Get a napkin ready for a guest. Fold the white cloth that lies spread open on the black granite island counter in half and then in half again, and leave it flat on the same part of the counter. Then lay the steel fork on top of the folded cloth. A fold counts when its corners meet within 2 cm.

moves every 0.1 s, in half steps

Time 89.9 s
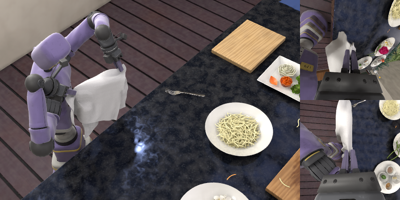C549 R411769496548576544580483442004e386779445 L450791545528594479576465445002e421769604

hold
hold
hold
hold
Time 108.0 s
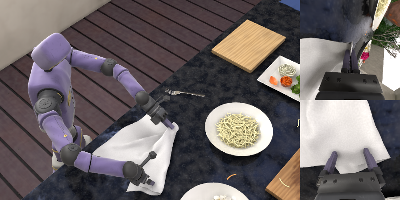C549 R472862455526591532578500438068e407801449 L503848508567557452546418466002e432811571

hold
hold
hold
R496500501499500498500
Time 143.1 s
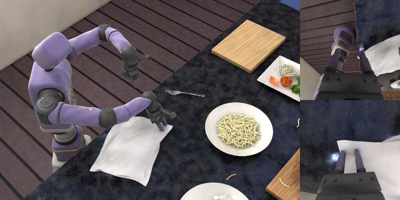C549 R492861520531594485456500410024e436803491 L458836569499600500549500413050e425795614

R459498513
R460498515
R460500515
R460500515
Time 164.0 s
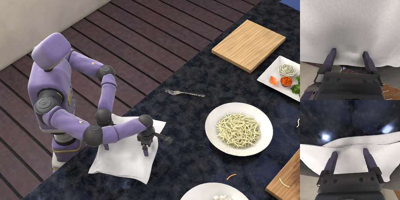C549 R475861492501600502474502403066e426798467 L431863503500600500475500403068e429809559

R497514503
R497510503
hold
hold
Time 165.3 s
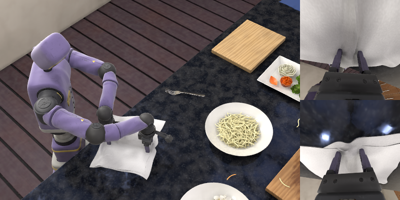C549 R476863496500600501474501403047e428799470 L432863507500600500475500403036e430809563

R499504514503500500490 L500506516502500499490
R500504516503500500490 L501506517500500500490
R501506517502500499490 L501506517501500502490
R501506514500500500490 L501506517503500500490
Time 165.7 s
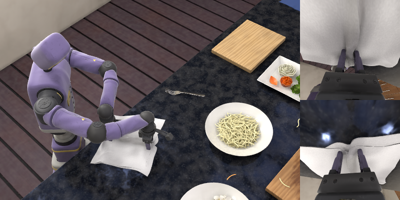C549 R477863498500600501474501403038e429800472 L433863510500600500475500403018e431809566

R500506513501500502490 L500506516502500499490
R501506514 L500506516500500500491
R500506513502500499490 L500506513501500502493
R499506508502500499490 L499506508501500502494
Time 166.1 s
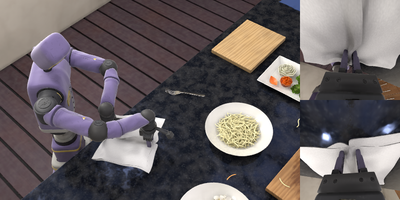C549 R477863500500600501474501403023e430800474 L433863512500600500475500403008e432809568

R498506504502500499490 L497506505501500502495
R498506504502500499490
R498506504500500500490
R497506503500500500492
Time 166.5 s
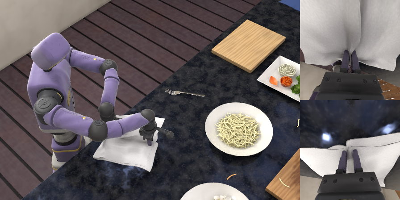C549 R477863501500600501474501404014e430800474 L433863512500600500475500403007e432809568

R497506503502498499492
R497506503503498500493
R497506503501500502493
R497506503500500500493
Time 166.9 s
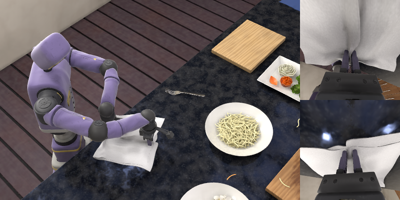C549 R477863501500600501474501403014e430800474 L433863512500600500475500403006e432809568

hold
hold
R497502503 L495502504
R497496503 L495498504
R497494503500500500494 L495494504500500500490
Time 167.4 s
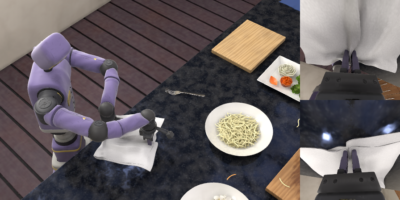C549 R477862501500600502475502403007e430800473 L434863512500600500475500403006e432809568

R500490503 L497488505502500499500
R505472506506504498500 L506472513507504499500
R515452511512510495500 L515454524512508498500
R524436516516512494500 L526438535516512494500
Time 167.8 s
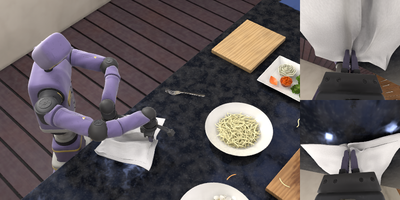C549 R479857502501600506471506405005e430798473 L436857515501600505472505404003e433805568

R529426520518516493500 L535428546521516493500
R532426520519518492500 L542428551522520492500
R533432524521520491500 L547432554524522491500
R533436524521522488500e509494514 L549436556524522491500e497442513
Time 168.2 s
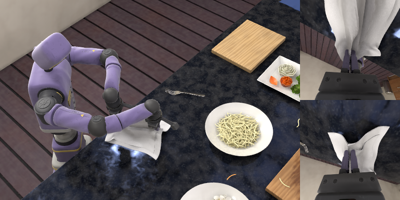C549 R487841506509598520459522411004e430793475 L446842525510598519460522411003e433795571

R532440523520524486500e506486516 L550438557522524489500e493434514
R529446523518526488500 L553442558521524488500e491446520
R529448523518526488500 L552448556520524486500e490454519
R528454521517524486500 L552454556518526488500e491462523
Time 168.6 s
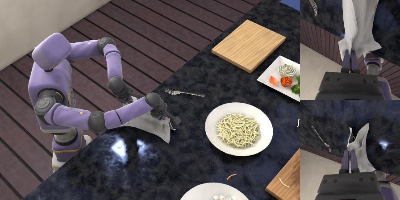C549 R495829511522592532446539425004e431789477 L458829537523592531447539424003e432782576

R525462521515524487500 L550458554517526489500
R521468519514524489500 L544466550514522489500
R516474516510520490500 L537474542511520488500
R512482511508516491500 L531480534511518491500
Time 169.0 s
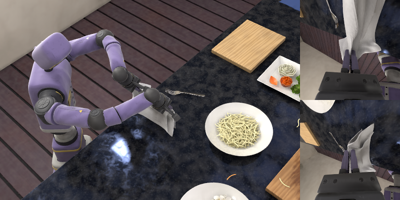C549 R501822515536586535438550440004e431787478 L469822547536586535439550439003e430777582

R508488509506512492500 L523486528508512494500
R502492506 L511490517505506496500
R497496503502502499500
hold
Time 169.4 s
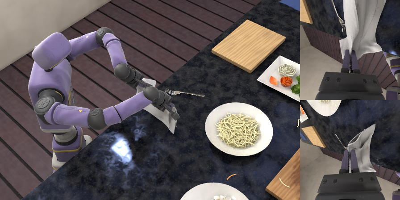C549 R502820516541584536437555445004e431787478 L473820550541584536437554445003e430776585

hold
R496500501
hold
hold
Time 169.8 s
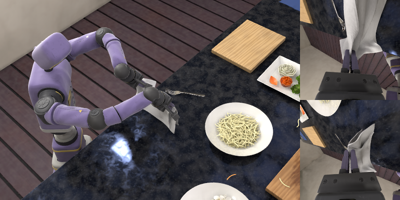C549 R503820516541584537437555445004e431787478 L473820550541584536437554445003e430776585

hold
hold
hold
hold
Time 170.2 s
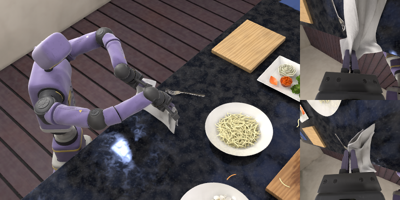C549 R502820516541584537437555445004e431787478 L473820550541584536437554445003e430776585

hold
hold
hold
hold
